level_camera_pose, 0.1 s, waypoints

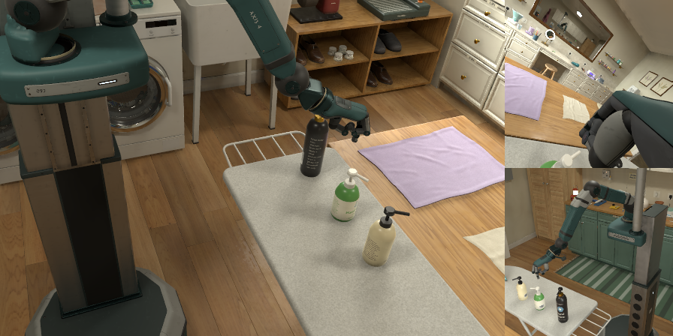R 292 714 984, 30 95 6, 95 -29 -11, 0, tips 21 44 80, 17 48 124, 6 43 74. Camera 1834, 4 64 77, 100 -6 0
R573678496530595506595471489000t500500500i500500500m500500500

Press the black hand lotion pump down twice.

R569669504530595508595471494000t500501500i500499501
